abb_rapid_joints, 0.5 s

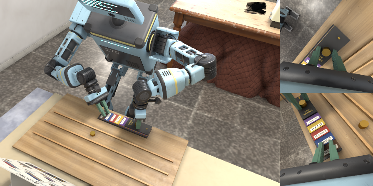R joints 88 11 -59 105 -128 74 6, 501 110 790, 23 64 -73, 94 -35 0, 16. L joints 150 53 -120 109 -79 76 168, 507 287 809, 1 0 -100, 89 46 0, 33. Torso joints 271. Camera 1271 534 1723, -71 -23 -67, -38 92 8
T_ROB_R: MoveAbsJ [88.3,10.8,-59.4,105.0,-127.7,74.2,6.0], vmax, fine, tool0;
T_ROB_R: g_MoveTo 15.7;
T_ROB_L: MoveAbsJ [149.5,53.0,-119.5,108.9,-79.4,76.1,168.1], vmax, fine, tool0;
T_ROB_L: g_MoveTo 33.4;
Set_torso [271.2];

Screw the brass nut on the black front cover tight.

T_ROB_R: MoveAbsJ [88.1,10.7,-59.9,104.4,-127.8,74.4,5.8], vmax, fine, tool0;
T_ROB_R: g_MoveTo 15.8;
T_ROB_L: MoveAbsJ [148.7,53.3,-118.4,108.8,-79.8,76.6,156.9], vmax, fine, tool0;
T_ROB_L: g_MoveTo 0.4;
